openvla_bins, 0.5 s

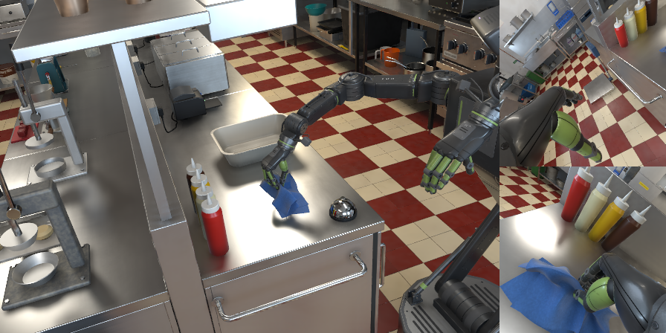R 95 66 1568, 14 90 41, -91 28 -29, 0, tips 17 32 124, 21 48 125, 4 45 123, -12 43 120, -27 49 110. L 450 23 1022, 12 85 52, 94 -26 20, 96, tips 15 12 123, 21 -106 124, 4 -106 125, -13 -107 122, -28 -104 102. Camera 1836, -12 -85 -52

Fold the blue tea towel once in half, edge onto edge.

131 147 140 128 127 129 0 128 128 128 128 128 128 128 128 128 128 128 128 128 128 128 128 128 128 128 128 128 255 128 128 128 128 128 128 128 128 128 128 128 128 128 128 128
